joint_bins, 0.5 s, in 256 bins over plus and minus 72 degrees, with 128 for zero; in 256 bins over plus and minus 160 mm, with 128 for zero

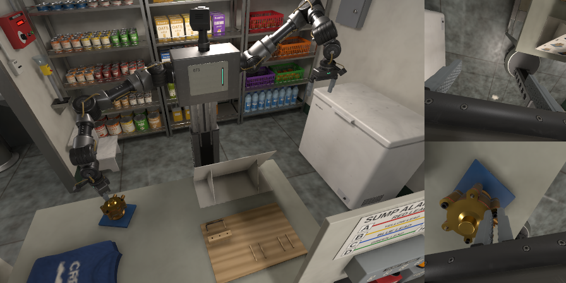R joints 70 69 -96 72 -64 1 -31, 432 -625 119, 0 0 -100, -83 -56 0, 9. L joints -6 131 4 115 -66 35 126, 371 517 482, 0 0 -100, 0 -100 0, 110. Torso joints 940. Base. Camera 1246 -256 1023, -76 18 -63, 25 97 -4

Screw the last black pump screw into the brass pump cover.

121 128 140 127 124 124 232 18 128 128 128 128 128 128 128 255 128 128 128 128
